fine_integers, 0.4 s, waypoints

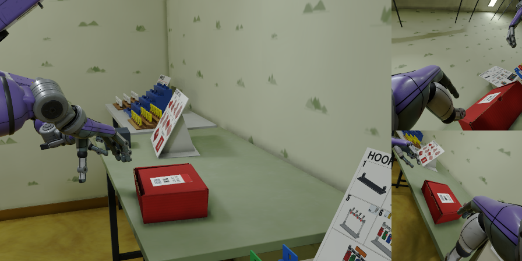R 405 -377 1003, 14 10 -98, 79 58 18, 96, tips 15 -12 123, 21 106 124, 4 107 125, -13 107 122. L 455 26 950, 65 -49 -57, -46 34 -82, 14, tips 15 -27 124, 15 -67 126, 7 -44 74, -10 -40 66. Base. Camera 329 -1431 1305, 27 94 -21, 96 -28 -3
40457,-37689,100330,13798,27198,2419,9600,1458,-1239,12291,2121,10622,12371,372,10654,12509,-1264,10668,12180,45471,2607,94951,-11036,22100,-11553,1353,1485,-2669,12426,1502,-6685,12559,652,-4359,7414,-975,-4004,6594,0,0,0

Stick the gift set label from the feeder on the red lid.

40445,-37674,100343,13801,27194,2412,9600,1465,-1240,12302,2114,10628,12368,381,10644,12475,-1254,10598,12193,46824,6574,96714,-11029,22094,-11564,5330,1505,192,12437,1518,-9612,12571,648,-4352,7415,-977,-4002,6546,0,8,-1
